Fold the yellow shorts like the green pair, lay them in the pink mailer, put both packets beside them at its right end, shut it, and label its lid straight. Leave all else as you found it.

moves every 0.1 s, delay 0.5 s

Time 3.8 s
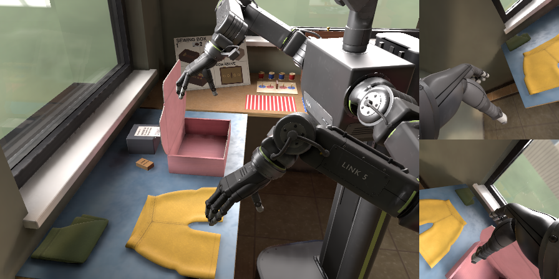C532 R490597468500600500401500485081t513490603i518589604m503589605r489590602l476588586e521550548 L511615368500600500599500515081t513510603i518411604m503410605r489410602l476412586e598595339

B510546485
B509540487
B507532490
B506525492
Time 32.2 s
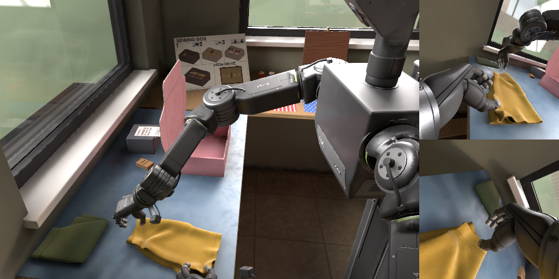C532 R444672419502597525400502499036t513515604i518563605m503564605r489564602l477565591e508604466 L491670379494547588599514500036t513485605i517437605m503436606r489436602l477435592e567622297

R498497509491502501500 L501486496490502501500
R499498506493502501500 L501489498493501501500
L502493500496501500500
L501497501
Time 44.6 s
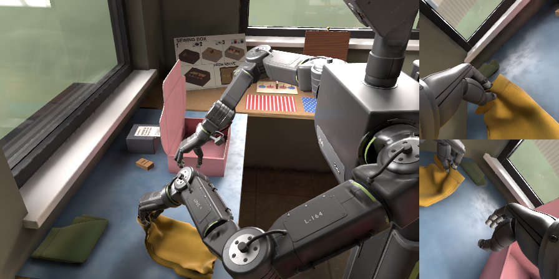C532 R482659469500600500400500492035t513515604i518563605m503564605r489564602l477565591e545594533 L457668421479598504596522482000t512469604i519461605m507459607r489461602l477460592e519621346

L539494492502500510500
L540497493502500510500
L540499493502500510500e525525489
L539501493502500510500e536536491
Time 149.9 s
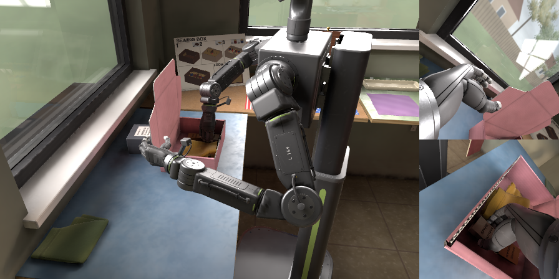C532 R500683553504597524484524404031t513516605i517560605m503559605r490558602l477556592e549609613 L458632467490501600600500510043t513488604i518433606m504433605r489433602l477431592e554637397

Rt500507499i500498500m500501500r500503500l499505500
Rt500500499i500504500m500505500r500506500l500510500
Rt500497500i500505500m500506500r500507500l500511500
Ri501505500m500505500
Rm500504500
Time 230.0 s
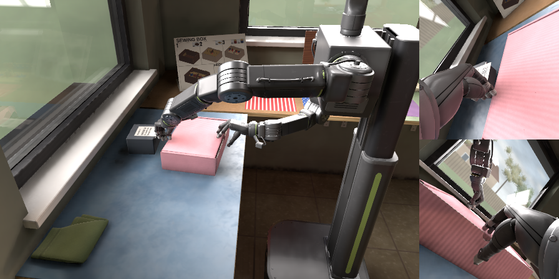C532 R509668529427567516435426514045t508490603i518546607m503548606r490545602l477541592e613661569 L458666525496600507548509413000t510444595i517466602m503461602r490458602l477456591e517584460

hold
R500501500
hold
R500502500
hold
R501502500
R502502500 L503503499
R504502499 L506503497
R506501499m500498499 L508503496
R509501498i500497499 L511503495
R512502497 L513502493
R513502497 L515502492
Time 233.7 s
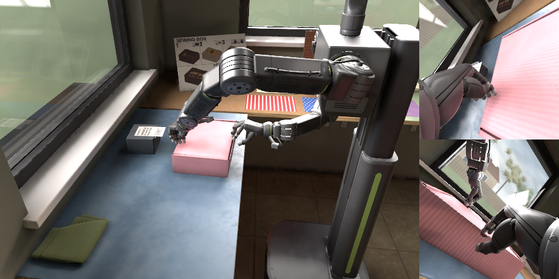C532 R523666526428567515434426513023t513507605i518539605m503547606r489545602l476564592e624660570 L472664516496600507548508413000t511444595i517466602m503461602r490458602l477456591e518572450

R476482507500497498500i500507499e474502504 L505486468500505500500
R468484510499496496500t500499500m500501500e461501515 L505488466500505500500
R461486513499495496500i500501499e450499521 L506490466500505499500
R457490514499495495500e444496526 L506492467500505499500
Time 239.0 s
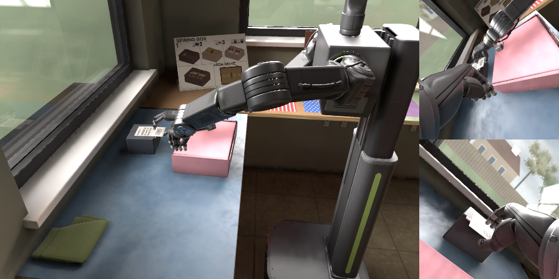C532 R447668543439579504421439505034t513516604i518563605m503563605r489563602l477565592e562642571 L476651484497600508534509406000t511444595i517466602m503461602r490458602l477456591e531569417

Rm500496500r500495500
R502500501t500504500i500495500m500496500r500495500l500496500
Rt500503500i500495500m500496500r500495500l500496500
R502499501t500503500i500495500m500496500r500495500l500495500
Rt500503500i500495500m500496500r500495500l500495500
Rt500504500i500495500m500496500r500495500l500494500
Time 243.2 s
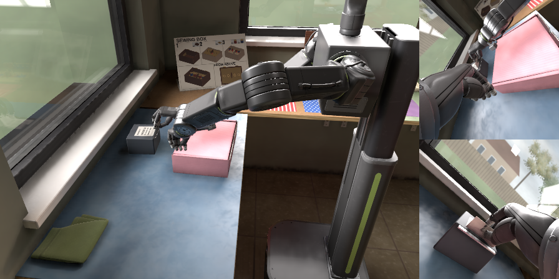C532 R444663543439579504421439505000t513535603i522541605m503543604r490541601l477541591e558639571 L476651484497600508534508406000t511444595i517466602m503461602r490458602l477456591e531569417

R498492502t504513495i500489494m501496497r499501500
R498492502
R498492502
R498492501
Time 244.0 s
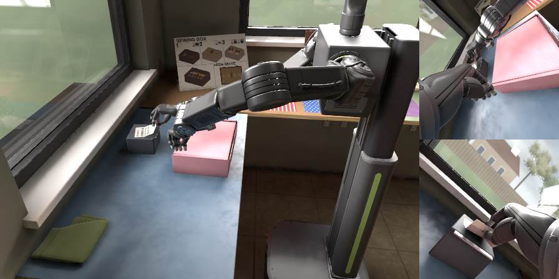C532 R443660543439579504421439505000t512535603i521540604m504544604r490542601l477541591e557638571 L476651484497600508534509406000t511444595i517466602m503461602r490458602l477456591e531569417

R497491502
R497492502
R498492502t505514494i495490495m500493495
R498492502
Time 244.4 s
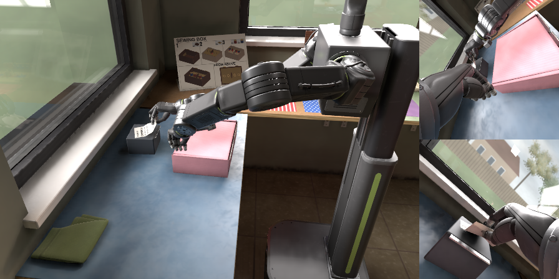C532 R441658543439579504421439505000t512534603i521539604m504545604r490542601l477541591e556637572 L476651484497600508534509406000t511444595i517466602m503461602r490458602l477456591e531569417

R497492501
R498493501
Rt506513495i499489495
hold
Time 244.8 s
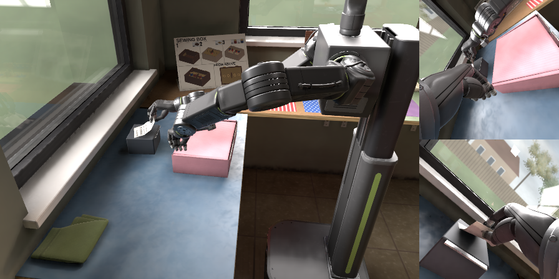C532 R440656544439579504421439505000t512534603i521539604m504544604r490542601l477541591e555635572 L476651484497600508534509406000t511444595i517466602m503461602r490458602l477456591e531569417

hold
hold
R501497501t504513495i497488494
R501495501500500502500
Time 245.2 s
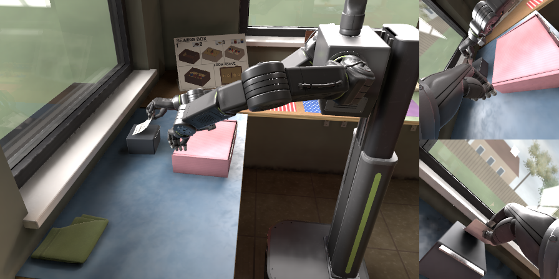C532 R439653544439579504421438505000t512534603i517541605m503542603r490542601l477541591e554634572 L476651484497600508534509406000t511444595i517466602m503461602r490458602l477456591e531569417

R502492501500500503500
R503490501500500505500
R504488501500500506500
R506486501500500508500e507509499
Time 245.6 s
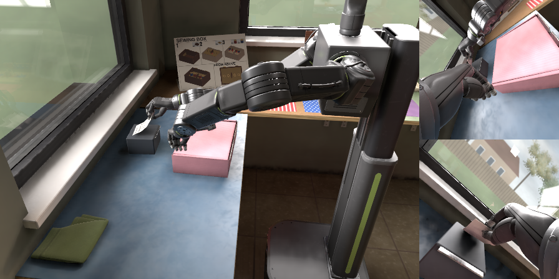C532 R439653544439579504421439505000t513534603i519541605m503542603r490542601l477541591e553634572 L476651484497600508534509406000t511444595i517466602m503461602r490458602l477456591e531569417

R511484500500500510500
R517484498501501511500
R527485496501501512500
R536486494501502513500
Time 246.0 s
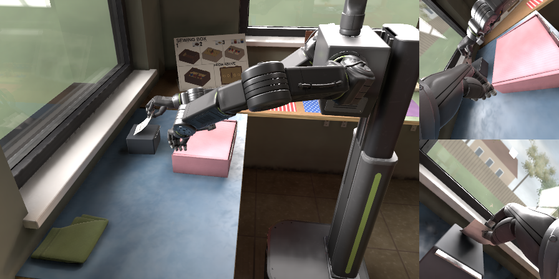C532 R439651544437577504423437505000t513534603i519540605m503542603r490542601l477541591e554634572 L476651484497600508534509406000t511444595i517466602m503461602r490458602l477456591e531569417

R544489492501502512500
R547492491501503510500
R547495490501503508500e531520507
R545498490500503506500
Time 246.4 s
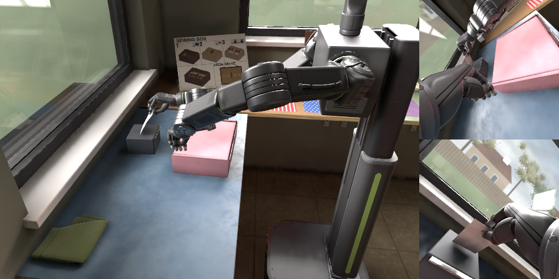C532 R441647543430571504429430505000t513534603i519540605m503542603r490542601l477541591e557638573 L476651484497600508534509406000t511444595i517466602m503461602r490458602l477456591e531569417

R544501490501503505500
R544501489501502504500
R544501490501502503500e524510509
R544501490500502503500e522508511
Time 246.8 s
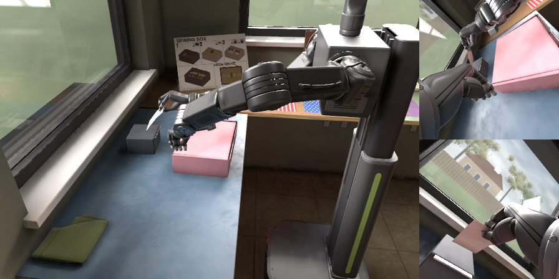C532 R453643541422562507438421505000t513534603i519540605m503542602r490542601l477541591e567646574 L476651484497600508534509406000t511444595i517466602m503461602r490458602l477456591e531569417

R544501490500502503500
R543501490500503502500
R543501489500502502500i497487494
R543502489500502502500
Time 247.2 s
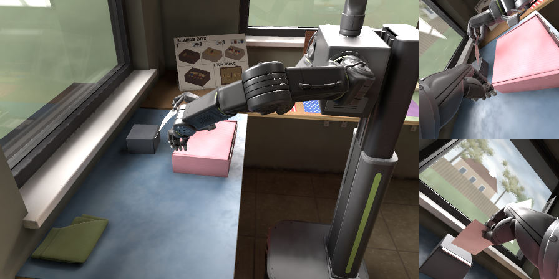C532 R466642538418557510443418506000t513534603i519540605m503542602r490542601l477541591e576652575 L476651484497600508534509406000t511444595i517466602m503461602r490458602l477456591e531569417

R541503491500502501500
R538503493
R533504494i498489494e525507496
R528504495500501500500
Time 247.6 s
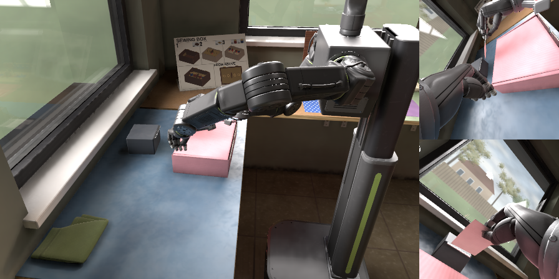C532 R480642535417554512446416507000t513534603i519540605m503542602r490542601l477541591e584655578 L476651484497600508534509406000t511444595i517466602m503461602r490458602l477456591e531569417

R522503496
R517502497i497488493
hold
hold
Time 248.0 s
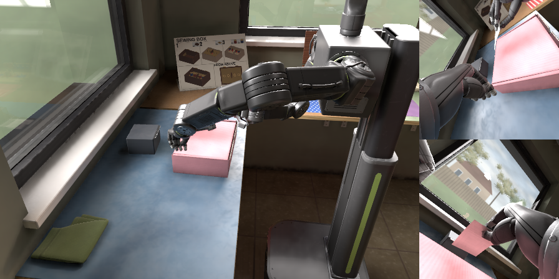C532 R492643532416553513447415508000t513533604i518540605m503542602r490542601l477541591e593657577 L476651484497600508534509406000t511444595i517466602m503461602r490458602l477456591e531569417

Ri498489494
hold
hold
R500501502499501501500
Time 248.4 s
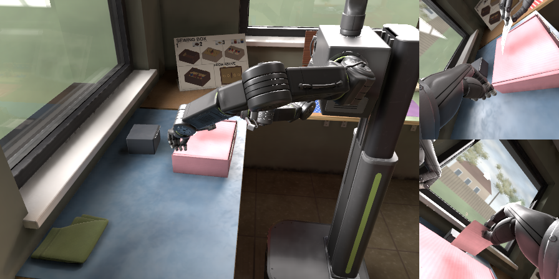C532 R500644530417553514447415509000t513533604i519540604m503542602r490542601l477541591e599659577 L476651484497600508534509406000t511444595i517466602m503461602r490458602l477456591e531569417

R499503502498501501500
R498506502497502501500
R496507502497502500500
R495508502496502500500
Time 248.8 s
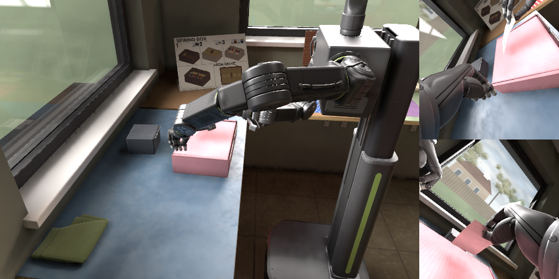C532 R501644530417553514447415509000t513533604i518540604m503542602r490542601l477541591e600659577 L476651484497600508534508406000t511444595i517466602m503461602r490458602l477456591e531569417

R495508502496502501500
R496508502
R497507502497501501500
hold
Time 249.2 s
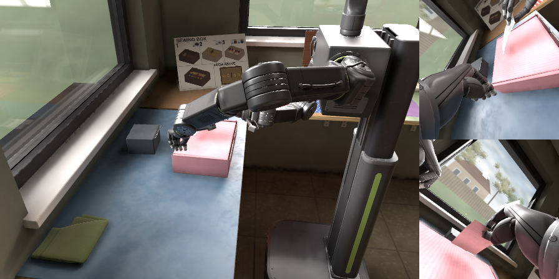C532 R500645530416553514448415511000t513533604i518540604m503542602r490542601l477541591e600659576 L476651484497600508534509406000t511444595i517466602m503461602r490458602l477456591e531569417

R499502501
Rt503513494
hold
hold
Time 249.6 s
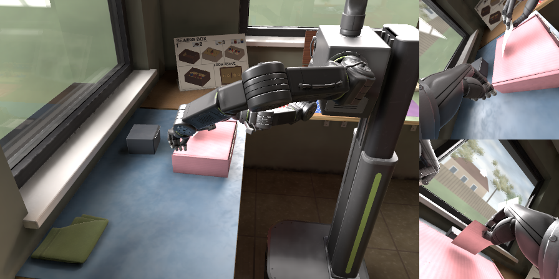C532 R498648531416553514449415515000t513533604i518540604m503542602r490542601l477541591e599659575 L476651484497600508534509406000t511444595i517466602m503461602r490458602l477456591e531569417

hold
R502500501 L502499504
R502501501 L502499508e497504503
R502502501500501500500 L503499515499501499500
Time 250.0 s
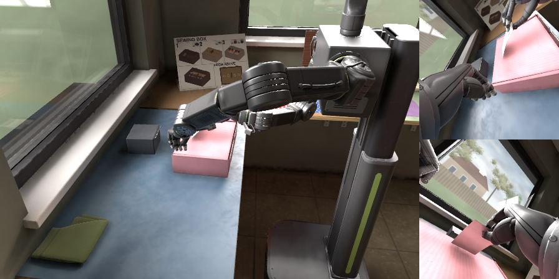C532 R498649531416553513449415517000t513533603i518540604m503542602r490542601l477541591e599659575 L476651484497600508534509406000t511444595i517466602m503461602r490458602l477456591e531569417

R502503500 L505499522e492504511
R502505500 L506499531499502499500
R503506500 L506499537499502499500
R504507500 L506498541499502499500
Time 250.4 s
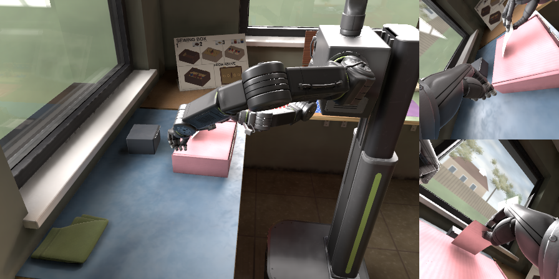C532 R498649531416553513449416517000t513533603i518540604m503542602r490542601l477541591e599659575 L476651484497600508534509406000t511444595i517466602m503461602r490458602l477456591e531569417

R505508501 L508498542499502499500
R506509501500501499500 L509498541
R507510500 L509498540499501500500
R508511500 L510500540
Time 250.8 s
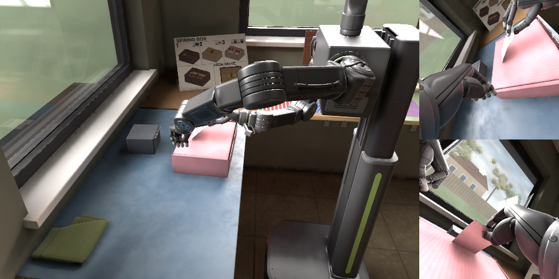C532 R498650531416553514449416517000t513533603i518540604m503542602r490542601l477541591e600659574 L477651491498600507533507406000t511444595i517466602m503461602r490458602l477456591e529570420

R508511499499500499500 L512503541
R508511500 L514507542
R507511499500500499500 L516510542
R507512499500500498500t502514496 L515512539
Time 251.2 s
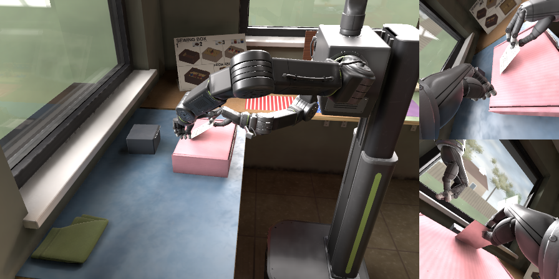C532 R499653531417553515449416517000t513533603i518539604m503542602r490542601l477541591e601659574 L479651504499600506531506405000t511444595i517466602m503461602r490458602l477456591e524567430

R507512499 L514512535
R507512498500500498500 L512513530
R507511498 L510514525
R506509498499500498500 L508514520
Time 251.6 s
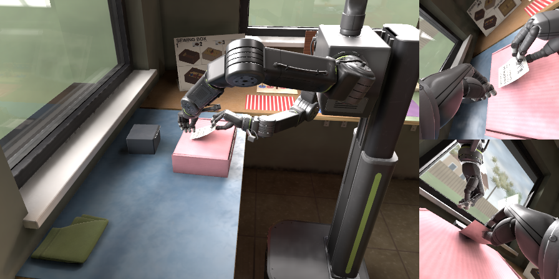C532 R502657530417554514448416518000t513533603i518539604m503542602r490542601l477541591e603660574 L483652517499600505531505405000t511444595i517466602m503461602r490458602l477456591e521564442

R505508498t503515494i498488495m501494498 L506513515
R504506499 L504511510
R503504499 L502509507
R502502500
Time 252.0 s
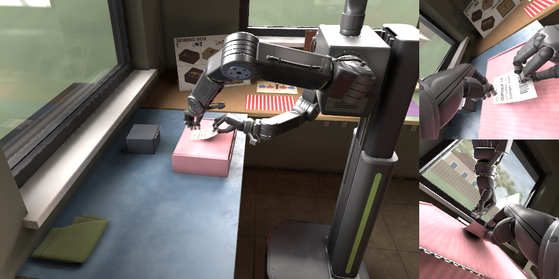C532 R504661530418556515447417518000t512533604i518540604m503542602r490542601l477541591e605660574 L487657528499600505531505405000t511444595i517466602m503461602r490458602l477456591e519564454

L501503502
Rt503517493
hold
hold
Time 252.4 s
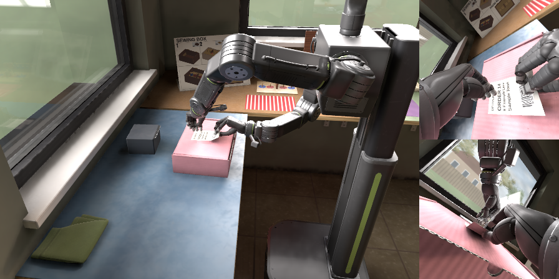C532 R505663529419557514445418519000t512533604i518539605m503541603r490542601l477541591e606660574 L488661533499600505531505405000t511444595i517466602m503461602r490458602l477456591e519567460

L501502500
L501504500
L502506500
L502507500
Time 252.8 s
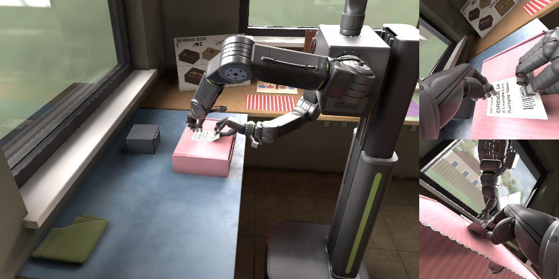C532 R505664529419557514445418518000t512533604i517539604m503541603r490542601l477541591e606660574 L488662533499600505531505405000t511444595i517466602m503461602r490458602l477456591e518568461

L501507500
L501506500
L501504500
hold
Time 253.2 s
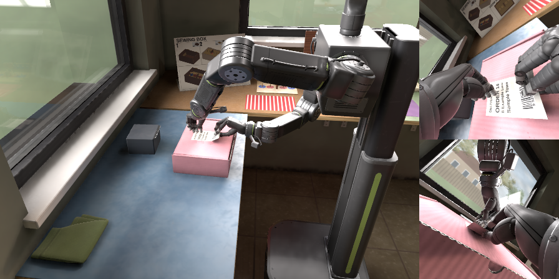C532 R505664529419557514445418518000t512533604i517539604m503541603r490542601l477541591e606660574 L488663533499600505531505405000t511444595i517466602m503461602r490458602l477456591e518568461

hold
hold
hold
L501501500
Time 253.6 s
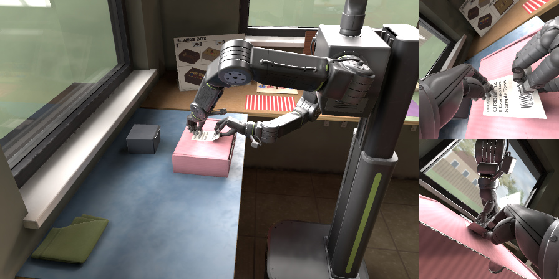C532 R505664529419557514445418518000t512533604i517539604m503541603r490542601l477541591e606660574 L488665533499600505531505405000t511444595i517466602m503461602r490458602l477456591e518570461

L501502500
L501503500
L501504500
hold
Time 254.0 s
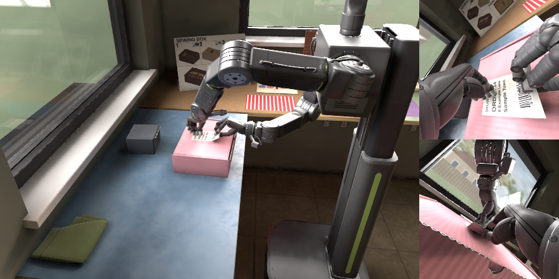C532 R505664529419557514445418518000t512533604i517539604m503541603r490542601l477541591e606660574 L488666533499600505531505405000t511444595i517466602m503461602r490458602l477456591e518571461

L501503499
Li499511493
L501502499
hold
